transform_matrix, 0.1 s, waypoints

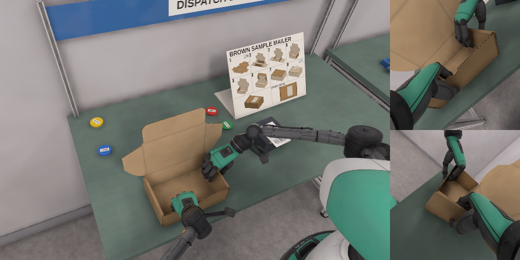R 478 -73 916, 2 18 -98, 10 98 18, 21, tips 16 34 122, 21 69 125, 4 70 125, -12 75 121, -28 69 109. L 414 84 913, 9 -4 -100, -94 32 -10, 0, tips 16 -41 123, 20 -54 126, 5 -52 124, -13 -48 122, -27 -48 109. Base. Camera 53 371 1834, 53 -41 -74, -55 -83 7
right matrix: -0.995 0.101 0.024 0.478 0.103 0.979 0.178 -0.073 -0.006 0.180 -0.984 0.916; gripper: 0.021; thumb: 0.016 0.034 0.122; index: 0.021 0.069 0.125; middle: 0.004 0.070 0.125; ring: -0.012 0.075 0.121; little: -0.028 0.069 0.109
left matrix: -0.318 -0.944 0.090 0.414 -0.948 0.316 -0.038 0.084 0.007 -0.097 -0.995 0.913; gripper: 0.000; thumb: 0.016 -0.041 0.123; index: 0.020 -0.054 0.126; middle: 0.005 -0.052 0.124; ring: -0.013 -0.048 0.122; little: -0.027 -0.048 0.109
base: 0.000 0.000 0.000

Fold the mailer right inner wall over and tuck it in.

right matrix: -0.995 0.101 0.024 0.480 0.104 0.978 0.179 -0.074 -0.005 0.180 -0.984 0.916; gripper: 0.005; thumb: 0.017 0.044 0.120; index: 0.020 0.059 0.123; middle: 0.004 0.064 0.124; ring: -0.012 0.073 0.121; little: -0.027 0.065 0.109
left matrix: -0.318 -0.945 0.080 0.414 -0.948 0.316 -0.033 0.085 0.006 -0.086 -0.996 0.905; thumb: 0.015 -0.072 0.106; index: 0.019 -0.028 0.112; middle: 0.004 -0.045 0.121; ring: -0.012 -0.046 0.121; little: -0.027 -0.049 0.109
